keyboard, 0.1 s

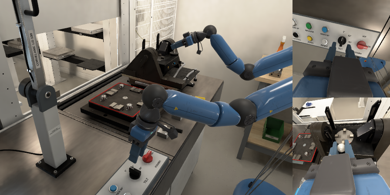R 181 369 1321, -85 47 25, 29 0 96, 24. L -13 525 547, -22 97 -5, 48 15 87, 33. Camera 653, 2 49 87, 100 -4 0

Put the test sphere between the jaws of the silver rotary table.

R> a10 w4 x6
